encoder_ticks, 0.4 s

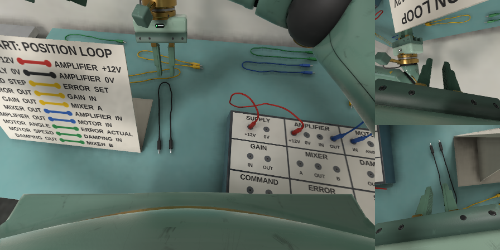R joints 102 -4 -89 60 153 -125 110, 481 57 164, -41 0 -91, 1 100 -1, 21. L joints 95 69 -60 125 112 -76 34, 517 205 323, 51 -52 -68, 71 70 0, 22. Torso joints 220. Base. Head 0 66. Camera 179 0 499, 40 0 -91, 0 -100 0
3204,1999,1032,2727,3793,629,3305,21,3132,2832,1367,3473,3325,1188,2434,22,220,0,0,2048,2048,2800

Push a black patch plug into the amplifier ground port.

3070,1999,1018,2728,3616,727,3205,21,3132,2832,1367,3473,3325,1188,2434,22,220,0,0,2048,2048,2800
